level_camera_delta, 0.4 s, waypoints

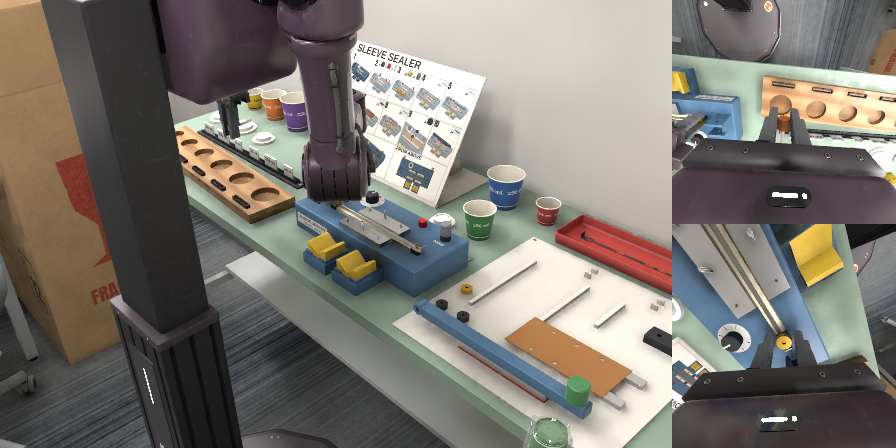R -39 696 1244, 0 100 0, -96 0 -27, 29. L -256 581 1349, 0 100 -1, -64 0 77, 17. Base. Camera 779, -3 52 85, 100 6 0

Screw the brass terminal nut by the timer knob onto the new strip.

R503500502500413500500 L500500500500500500483 B500500500
